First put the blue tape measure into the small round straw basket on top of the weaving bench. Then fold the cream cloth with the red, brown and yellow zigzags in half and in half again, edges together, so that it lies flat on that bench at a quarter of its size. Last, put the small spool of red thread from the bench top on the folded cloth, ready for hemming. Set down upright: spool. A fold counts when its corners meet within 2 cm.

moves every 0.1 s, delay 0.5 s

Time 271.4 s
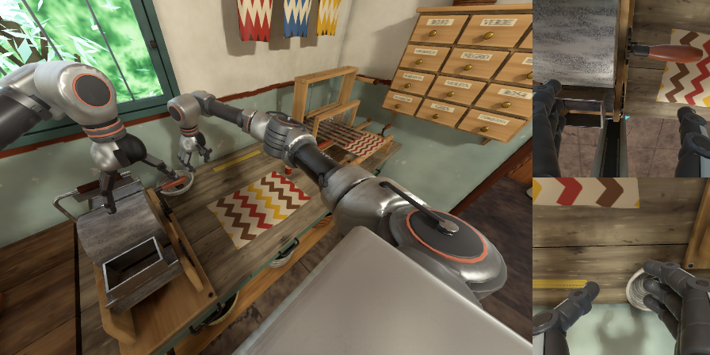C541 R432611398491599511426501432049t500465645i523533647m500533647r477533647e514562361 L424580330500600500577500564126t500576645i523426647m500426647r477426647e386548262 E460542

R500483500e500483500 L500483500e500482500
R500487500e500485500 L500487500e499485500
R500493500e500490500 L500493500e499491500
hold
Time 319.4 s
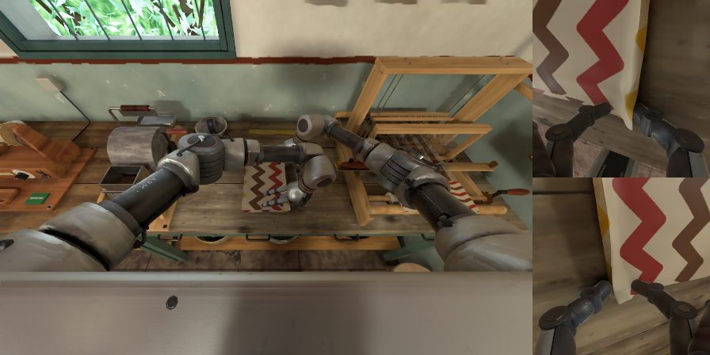C556 R523664381466594500406466500023t500479645i523600631m500520646r477600631e592595315 L522663327466594500594534500023t500521645i523401632m500480646r477400631e463584321 E500556

R513490500503485491500m500510500 L515489500502486494500t500510500
R514489500503481489500 L514487499503483493500
R511487500503480488500 L501488496504482492500
R507486499503480488500 L485490494503481491500
R501484496503479488500 L475491492503481491500
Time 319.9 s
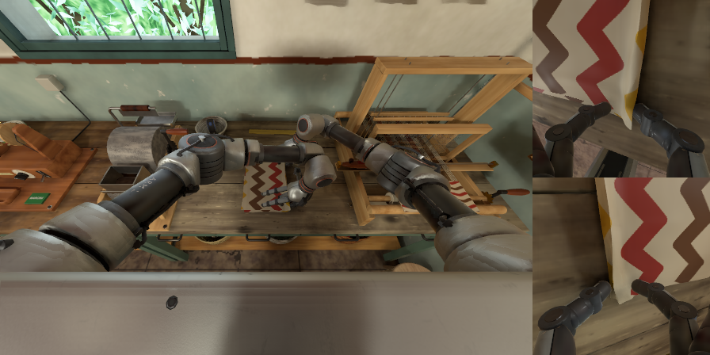C556 R523663381467595500405467497024t500479645i523602629m500520647r477602629e592595316 L523663327467594500594533503024t500522645i523397629m500480646r477397629e463584320 E500556

R496483494503479489500 L471493491503481492500
R495486489503479492500 L471494492503480492500
R496492484502478495500 L472495494503480492500
R497497480500477498500 L473496496502481493500
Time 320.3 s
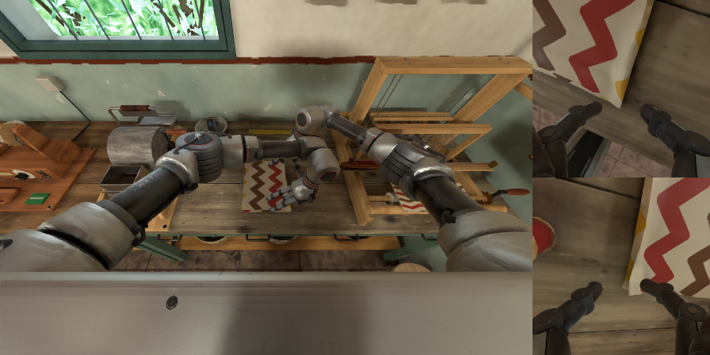C556 R529658381482598498406482470043t500469645i523602629m500530647r477602629e592588319 L527658326477597498593523528043t500531645i523397629m500470646r477397629e459584322 E500556

R496499478499476500500 L474498498502481495500
R495500477499476500500 L474500501502480497500
R494501476499477500500 L474502503501479499500
R494501477499477500500 L474503505501479500500
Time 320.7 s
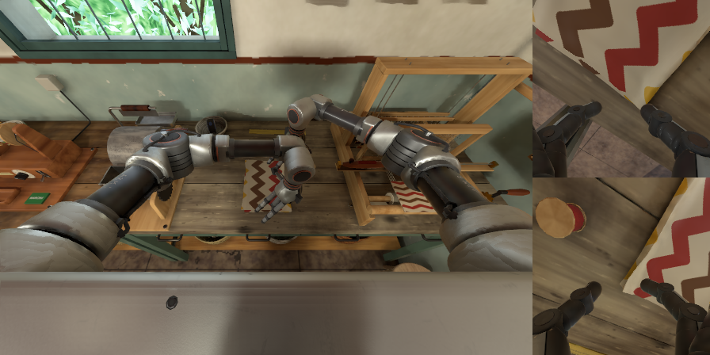C556 R529652378498600501419499441044t500468645i523602629m500530647r477602629e591582322 L517654323491600499583508555044t500532645i523397629m500470646r477397629e440586324 E500556

R493502475500477500500 L475504507502479499500
R489506466501480500500 L475505508502479499500
R485508457502484500500 L475505508501479500500
R483510454502487499500 L475505507501479500500
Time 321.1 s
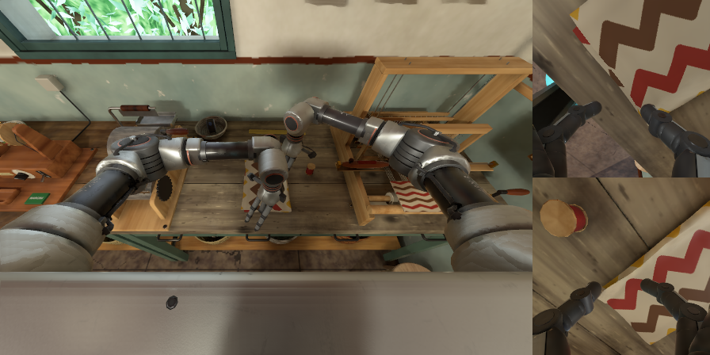C556 R527651368500600501446500416044t500468645i523602629m500530647r477602629e595581321 L505653322500600502562498578044t500532645i523397629m500470646r477397629e422587322 E500556

R482511457501488499500 L477505507502481500500
R485509466501490500500 L481504505502485500500
R489507476501493500500 L486503504501489500500
R494504487500496500500 L493502503500494500500
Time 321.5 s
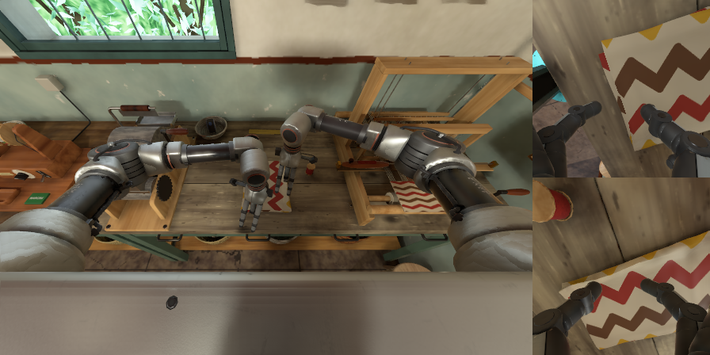C556 R523652356499600502477501403044t500468645i523602629m500530647r477602629e598582319 L493655325501600504534496594044t500532645i523397629m500470646r477397629e410589319 E500556

R498501496 L498501501500498500500
hold
hold
R500501501 L500501500
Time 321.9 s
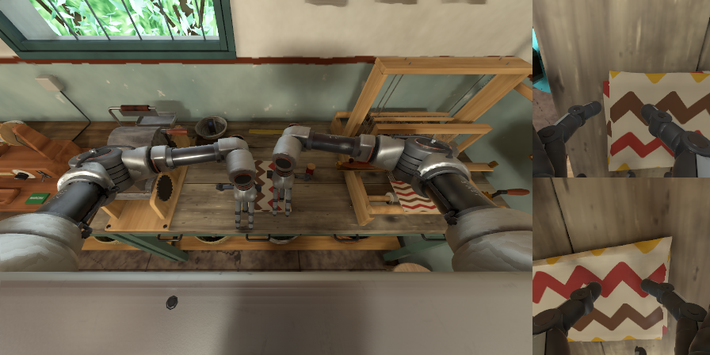C556 R516656338500600505496505400044t500468645i523602629m500530647r477602629e597586319 L484657328500600507506493600044t500532645i523397629m500470646r477397629e402590315 E500556

R499506501 L501506501
R497512501 L502512502
R498512501 L501512502
R500509500 L500510501
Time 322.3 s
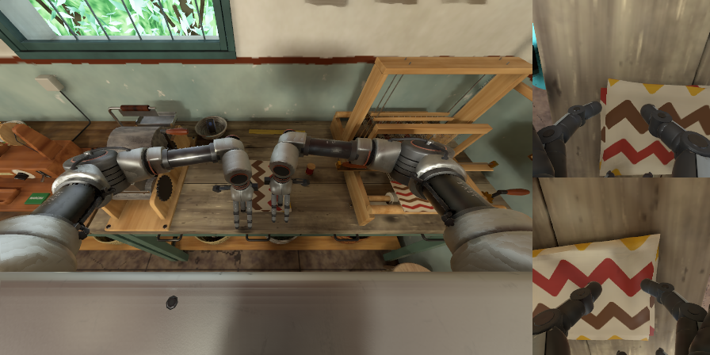C556 R515657334499600505500505400044t500468645i523602629m500530647r477602629e596587318 L481657328500600507500493600044t500532645i523397629m500470646r477397629e399591314 E500556

R500506499 L500506500
L500503500
R500501500
R500502500 L500501500
